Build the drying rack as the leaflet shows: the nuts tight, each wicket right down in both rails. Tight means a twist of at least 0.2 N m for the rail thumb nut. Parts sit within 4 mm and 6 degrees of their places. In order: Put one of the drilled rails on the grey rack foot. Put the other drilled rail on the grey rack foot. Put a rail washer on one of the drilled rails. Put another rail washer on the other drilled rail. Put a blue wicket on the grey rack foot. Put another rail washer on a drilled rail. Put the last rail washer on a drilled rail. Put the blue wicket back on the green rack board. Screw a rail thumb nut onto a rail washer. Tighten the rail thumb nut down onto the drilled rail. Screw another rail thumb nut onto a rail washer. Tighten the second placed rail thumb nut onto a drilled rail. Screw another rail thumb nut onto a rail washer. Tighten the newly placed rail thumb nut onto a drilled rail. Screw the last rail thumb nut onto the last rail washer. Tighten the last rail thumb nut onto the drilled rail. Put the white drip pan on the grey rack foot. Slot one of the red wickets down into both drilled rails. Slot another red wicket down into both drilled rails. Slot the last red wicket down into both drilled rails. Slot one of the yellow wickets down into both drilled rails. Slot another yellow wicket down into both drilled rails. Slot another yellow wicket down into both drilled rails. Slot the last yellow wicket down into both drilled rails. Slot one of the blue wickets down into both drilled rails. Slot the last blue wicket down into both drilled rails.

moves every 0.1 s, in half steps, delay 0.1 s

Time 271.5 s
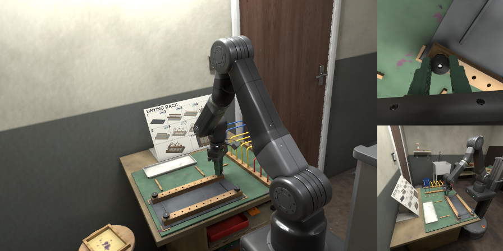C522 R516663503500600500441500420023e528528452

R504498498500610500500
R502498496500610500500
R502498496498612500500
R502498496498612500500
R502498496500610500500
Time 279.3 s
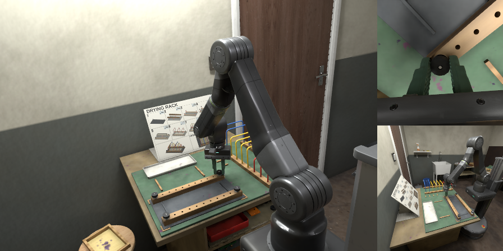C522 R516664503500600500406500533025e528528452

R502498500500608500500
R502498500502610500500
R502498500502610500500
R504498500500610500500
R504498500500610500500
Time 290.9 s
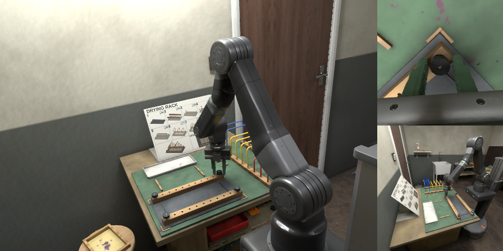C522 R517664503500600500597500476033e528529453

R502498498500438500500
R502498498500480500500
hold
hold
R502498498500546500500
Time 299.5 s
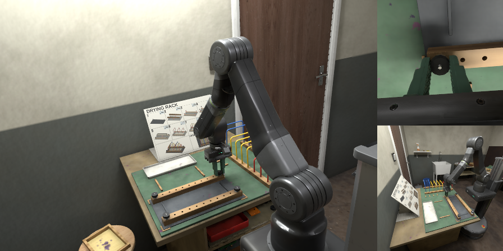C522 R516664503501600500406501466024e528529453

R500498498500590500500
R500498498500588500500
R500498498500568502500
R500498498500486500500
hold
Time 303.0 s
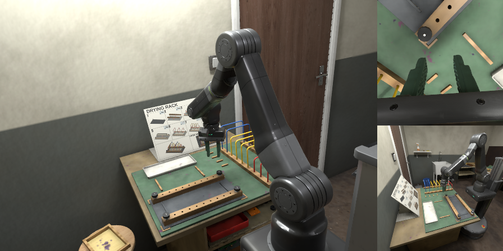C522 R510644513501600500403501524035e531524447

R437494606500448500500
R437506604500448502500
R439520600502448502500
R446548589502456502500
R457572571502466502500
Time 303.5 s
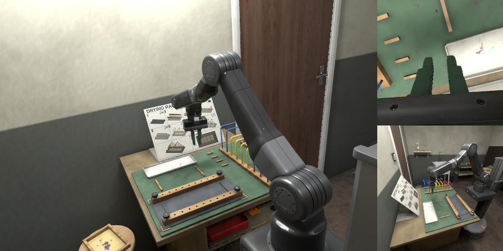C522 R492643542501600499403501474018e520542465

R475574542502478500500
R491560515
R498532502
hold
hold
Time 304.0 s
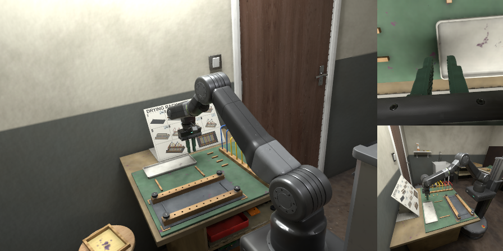C522 R486659553501600500409501458018e514558475

hold
R502520500
R502542500
R502548500
R500540500
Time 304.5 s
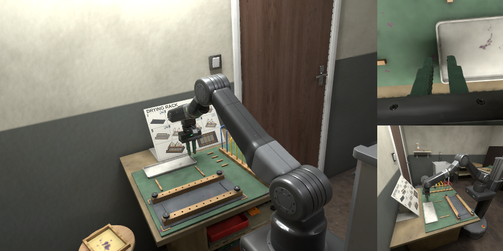C522 R486664553501600500409501458018e513560476

R502526498
R502512498
R502502498
hold
R500498500500500502482
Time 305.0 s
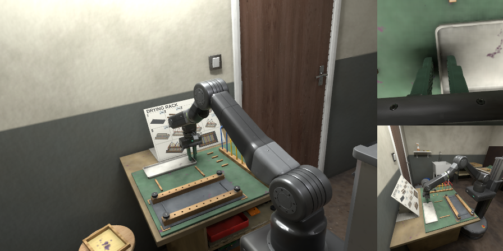C522 R486671553501600500409501458018e512564478

hold
R502498498500500500500
hold
hold
hold
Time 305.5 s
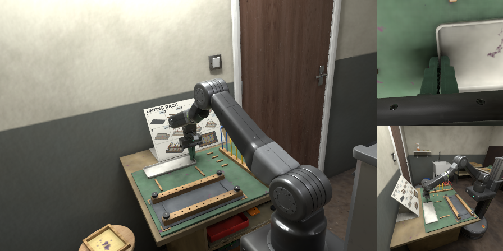C522 R486671553500600500409500458002e512564478

R500478498
R505458492
R519454463
R533462430
R542470409
R549480399498500502500
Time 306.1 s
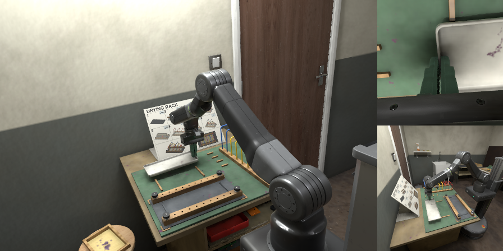C522 R490663545500600501409501458002e516552472

R549486397
R547486397
R547486397
R549488397498500502500
R547488397
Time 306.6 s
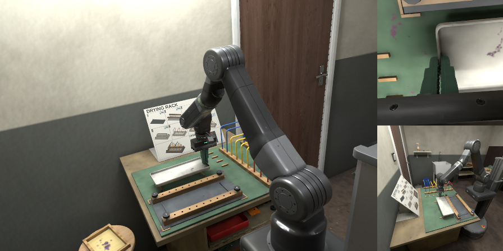C522 R501659520500600500409500458002e523533456

R547488397
R547492397
R545500405
R533512432
R519522463
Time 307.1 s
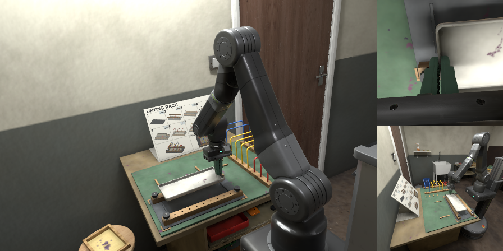C522 R516657490499600500409499458002e531521441

R507516484
R502506494498500502500
hold
hold
hold
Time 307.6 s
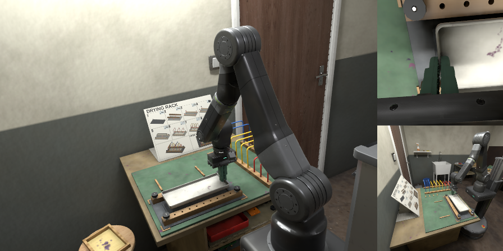C522 R518661485499600499409499458002e530521441

R500502498
R500506498
R500508500
R500508500500502502500
R500508498
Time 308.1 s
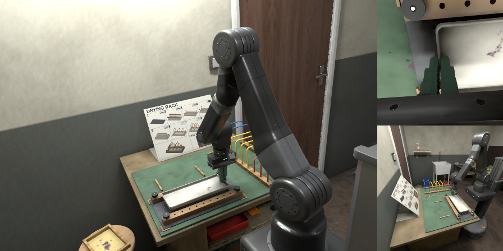C522 R518662485499600499409499458002e530522442

R502506498
R500504498
R500506498
R500508498
R502510498
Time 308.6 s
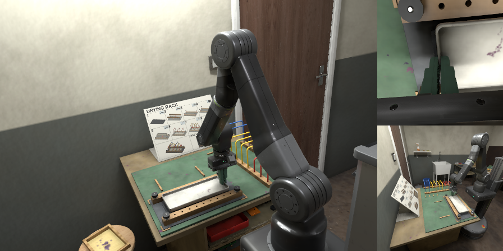C522 R518665485499600499409499459002e529523444

R502510498
R500508498
R500508498
R500508498
R500508500
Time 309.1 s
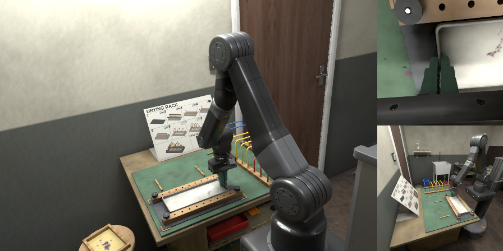C522 R518668485499600499409499459002e527525446

R500508500
R502506498
R502502498
hold
R502498498
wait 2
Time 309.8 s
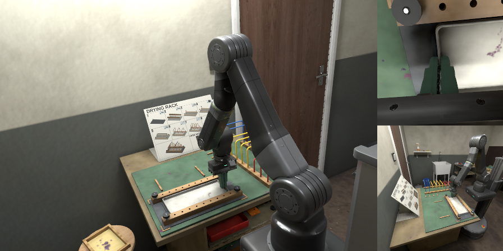C522 R518669485499600499409499459002e526526447

hold
hold
hold
R500500498500500500514
R500500498500500500510
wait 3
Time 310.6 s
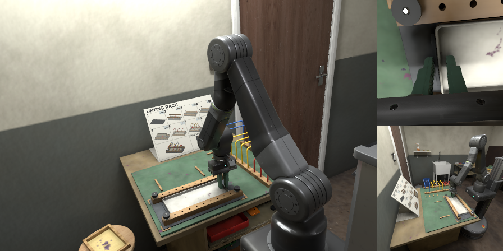C522 R518669485499600499409499459016e526526447

hold
hold
hold
R502474498502504500500
R508448499502512500500
R528428500500536500500
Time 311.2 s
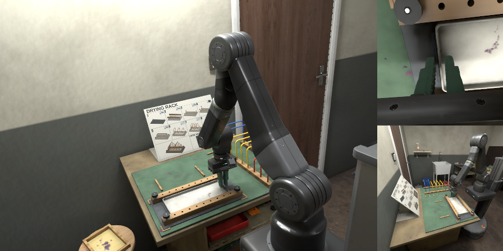C522 R518665485499600500408499461012e527525446

R550422501500560500500
R572432503500574500500
R586446504498578500514
R596458505498576498500
R600466505500576498500
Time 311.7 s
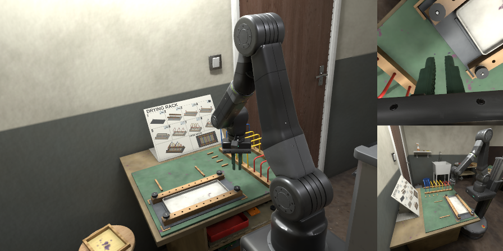C522 R536648486498600500402499522012e543514433

R602470505500578498500
R604472505498578498500
R600478505498574498500
R590486506500566498500
R564500504500548498500
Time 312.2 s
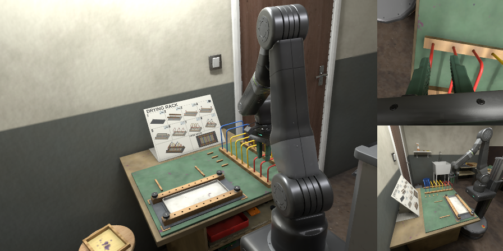C522 R564640488499600500442500581026e556511428

R538512503500528498500
R516512501500512498500
R504504498500504498500
R500500498
hold
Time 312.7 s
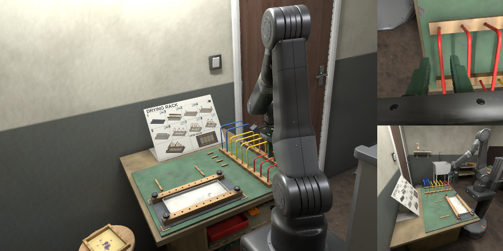C522 R571642488500600500458500591026e559512430

hold
hold
R498500500
hold
R498500500
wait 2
R500520498
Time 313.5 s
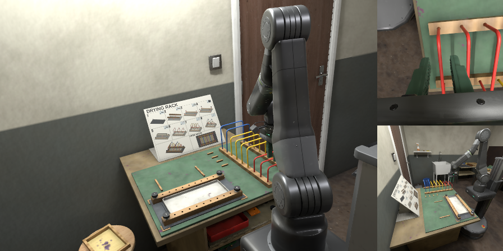C522 R571642489500600500458500591026e559512430

R500540498
R500544498
R498538498
R498526498
R500514498
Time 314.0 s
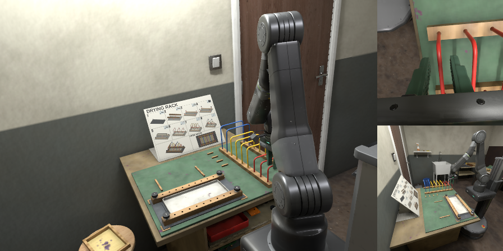C522 R571652488500600500458500591026e558515438

R500504498
hold
R500498500500500500474
hold
hold
hold
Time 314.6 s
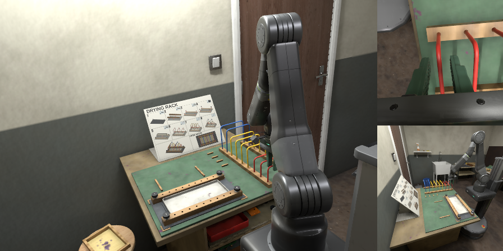C522 R571653489500600500458500591026e558516440

hold
hold
hold
hold
R498474498
R496444498
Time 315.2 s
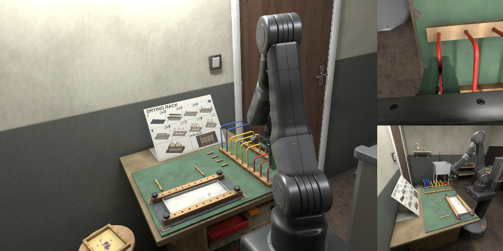C522 R571652489500600499458501591005e558516440

R488416493500496500500
R475402488500488500500
R449408480500478500500
R424428471500468500500
R404456463500458500500
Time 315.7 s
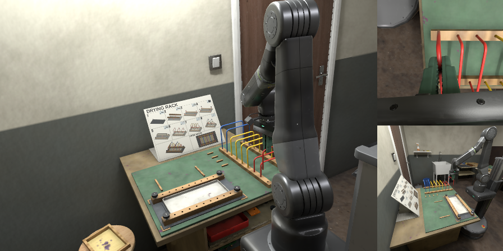C522 R562630485500600500447500585005e558509419

R395480459498454500500
R391494456498452502500
R389500456500452502500
R391502456500452502500
R391500456498452502500
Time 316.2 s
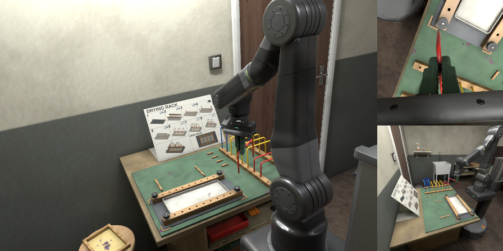C522 R533625474501600501416501554005e556507406

R391500456498452502500
R391502456500452502500
R391502458500452502500
R391500458500452500500
R391502458500452500500
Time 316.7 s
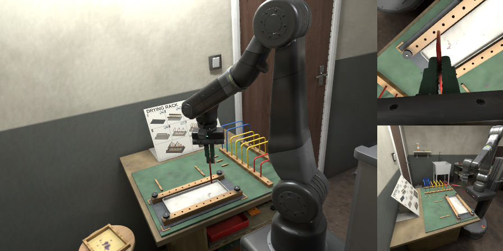C522 R503625462501600501401501511005e550507406

R391506456498452502500
R391514458498454502500
R394528461500456502500
R412554466500462502500
R434576475500470502500
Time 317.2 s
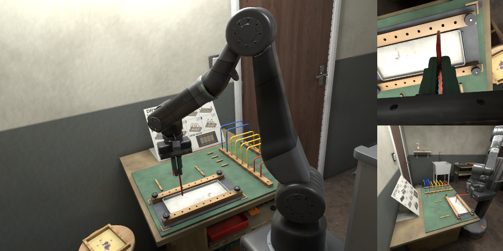C522 R473629451501600501405501468005e534511408

R463574487500484502500
R488558497500494502500
R500532500
R502510500500500500500
R502502500
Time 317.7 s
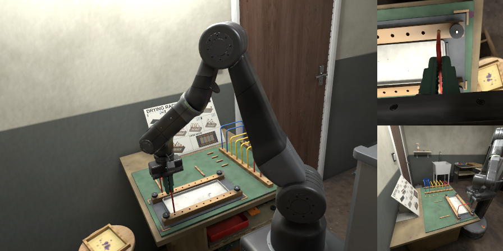C522 R466644448500600501409500458005e518517412

hold
hold
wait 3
R504498500
hold
R504498500
